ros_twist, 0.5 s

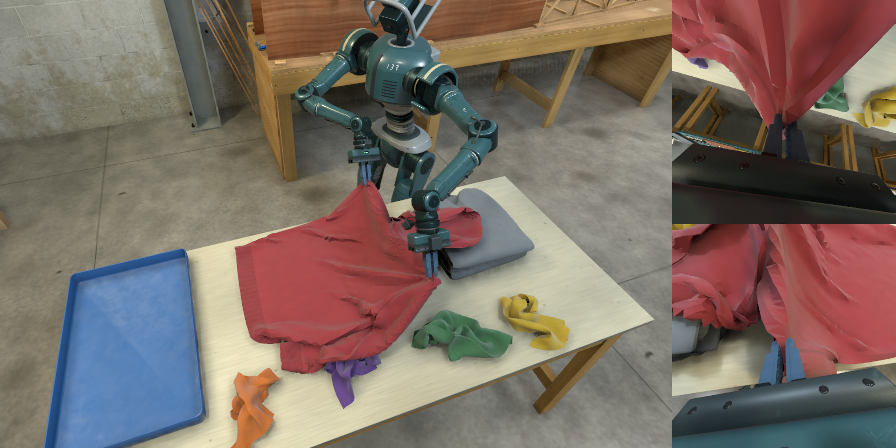R 358 224 999, 26 55 -79, 96 -26 14, 7. L 500 683 1028, 24 52 -82, -95 31 -8, 7. Base. Camera 1155 1104 1938, -43 -57 -70, -80 60 0

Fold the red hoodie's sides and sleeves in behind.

right_twist: {linear: {x: 0.041, y: -0.038, z: 0.184}, angular: {x: 0.00, y: -0.15, z: 0.03}}
right_gripper: {position: 0.007}
left_twist: {linear: {x: 0.039, y: -0.030, z: 0.160}, angular: {x: 0.04, y: -0.14, z: -0.03}}
left_gripper: {position: 0.005}
cmd_vel: {linear: {x: 0.000, y: 0.000}, angular: {z: 0.000}}
